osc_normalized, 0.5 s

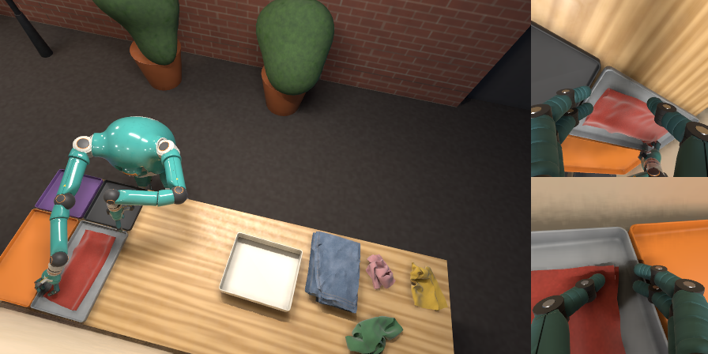R 831 -305 837, 54 -48 -69, -43 -86 26, 34, tips 0 -26 145, 12 25 147, -12 24 146. L 503 41 983, 22 -14 -97, 93 33 16, 66, tips 0 43 146, 12 -42 146, -12 -40 147. Base. Camera 1011 742 2483, -48 3 -87, -3 100 5

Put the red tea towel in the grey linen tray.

[-0.071, -0.089, 0.148, -0.025, 0.015, -0.019, 0.46, 0.000, 0.000, 0.000, 0.000, 0.000, 0.000, 0.000, 0.000, 0.000, 0.000, 0.000, 0.000, 0.000, 0.000, 0.000, -0.05, 0.000, 0.000, 0.000, 0.000, 0.000, 0.000, 0.000, 0.000, 0.000, 0.000, 0.000, 0.000]
